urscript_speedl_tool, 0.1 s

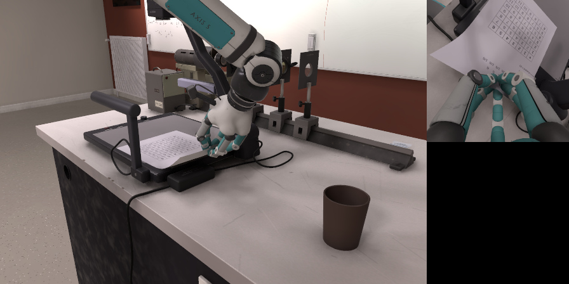R -10 294 764, -41 82 41, 85 18 49, 11, tips 0 -13 146, 12 -4 146, 8 10 146, -8 11 146, -13 -4 146. Camera 379, -1 35 94, 100 2 0

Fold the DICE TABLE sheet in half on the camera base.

speedl(in_tool([0.000, 0.000, 0.000, 0.00, 0.00, 0.00]), a=5)
rq_move(255)
set_thumb([0.000, -0.010, 0.006])
set_index([0.000, 0.000, 0.000])
set_middle([0.000, 0.000, 0.000])
set_ring([-0.007, 0.016, 0.009])
set_little([-0.015, -0.010, 0.008])
